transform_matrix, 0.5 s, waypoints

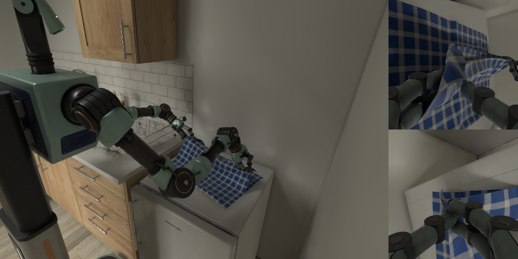R 607 -523 116, 46 -34 -82, -82 20 -54, 0, tips 0 -5 145, 12 4 148, -12 4 147. L 671 -147 136, 15 -79 -59, -23 -61 76, 15, tips 0 16 145, 12 -16 146, -12 -16 146. Camera -232 -759 683, 76 50 -41, 56 -83 2
right matrix: -0.345 -0.820 0.456 0.607 -0.920 0.201 -0.336 -0.523 0.184 -0.535 -0.824 0.116; gripper: 0.000; thumb: 0.000 -0.005 0.145; index: 0.012 0.004 0.148; middle: -0.012 0.004 0.147
left matrix: 0.961 -0.232 0.149 0.671 -0.026 -0.612 -0.790 -0.147 0.275 0.756 -0.595 0.136; gripper: 0.015; thumb: 0.000 0.016 0.145; index: 0.012 -0.016 0.146; middle: -0.012 -0.016 0.146

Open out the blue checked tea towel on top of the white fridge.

right matrix: -0.346 -0.820 0.455 0.607 -0.920 0.201 -0.337 -0.523 0.185 -0.535 -0.824 0.116; thumb: 0.000 0.017 0.132; index: 0.012 -0.017 0.137; middle: -0.012 -0.015 0.137
left matrix: 0.961 -0.234 0.147 0.671 -0.028 -0.612 -0.790 -0.147 0.275 0.755 -0.595 0.136; gripper: 0.043; thumb: 0.000 0.032 0.145; index: 0.012 -0.029 0.147; middle: -0.012 -0.030 0.147
